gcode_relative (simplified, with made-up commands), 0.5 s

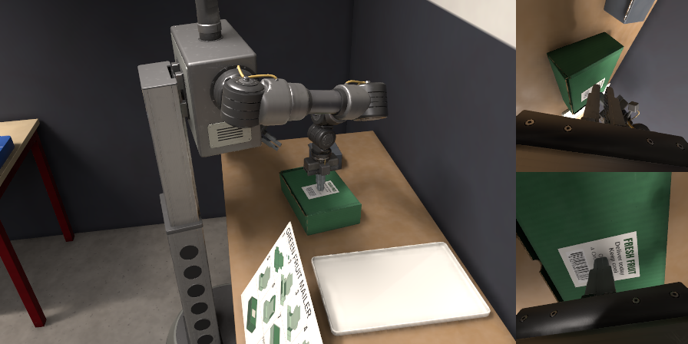R 380 -13 878, 0 0 -100, 100 0 0, 0. L 288 198 952, 66 -53 -54, 63 -1 78, 8. Base. Camera -151 -1258 1835, 20 81 -55, 96 -27 -5

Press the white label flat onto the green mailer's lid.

T1 G91 G1 X-30.5 Y-0.7 Z16.1 A0.0 B0.0 C0.0 S0.3
T2 G91 G1 X-0.6 Y-0.1 Z0.4 A-0.1 B0.1 C0.1 S9.2
